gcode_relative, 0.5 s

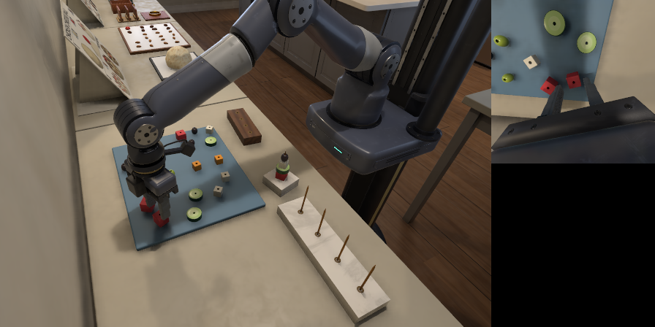R 679 85 63, 0 0 -100, -39 92 0, 42. Base. Camera 714 554 590, -35 -66 -66, -90 43 5

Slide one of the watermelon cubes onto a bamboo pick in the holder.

G91 G1 X0.2 Y2.0 Z-11.7 A0.0 B0.1 C-0.5 S41.7
